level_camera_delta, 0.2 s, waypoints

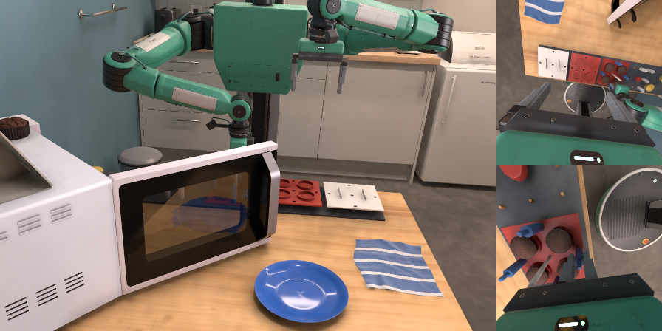R -8 581 1265, 0 100 2, 8 -2 100, 17. L 192 275 1147, 0 100 0, -100 0 9, 110. Base. Camera 634, 2 41 91, 100 -4 0

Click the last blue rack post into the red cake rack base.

R500498501501500500483 L500500500 B500500500
